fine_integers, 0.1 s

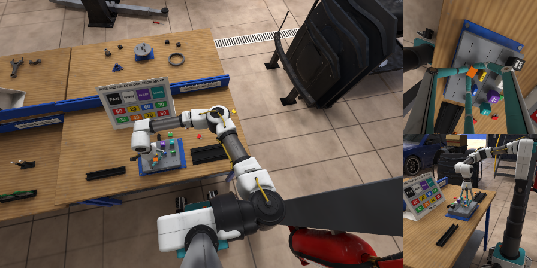R 384 198 73, 0 0 -100, 99 -15 0, 21, tips 0 -11 196, 19 6 198, -18 6 198. Base. Camera 36 -13 1134, 40 -7 -91, -18 -98 0
38404,19786,7318,23773,20532,39,2053,0,-1119,19587,1892,587,19759,-1811,571,19767,0,0,0

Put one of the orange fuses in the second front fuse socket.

38504,19682,7788,23916,20378,33,554,0,-1139,19612,582,345,19386,-410,235,19371,1,13,1
